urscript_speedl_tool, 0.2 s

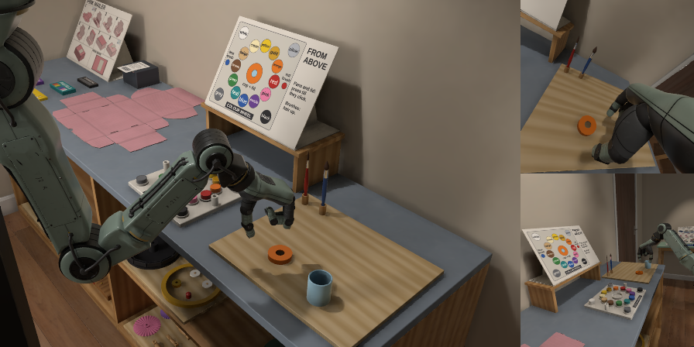R 32 706 953, 3 100 3, 94 -3 33, 45, tips 19 12 149, 19 99 150, 8 53 89, -13 48 79. Base. Camera 831, 1 51 86, 100 -2 0

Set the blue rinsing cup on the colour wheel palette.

speedl(in_tool([-0.246, 0.123, -0.021, 0.00, -0.06, 0.78]), a=5)
rq_move(155)
set_thumb([0.000, 0.000, 0.000])
set_index([0.000, 0.000, 0.000])
set_middle([0.000, 0.000, 0.000])
set_ring([0.000, 0.000, 0.000])
set_base([0.000, 0.000, 0.00])
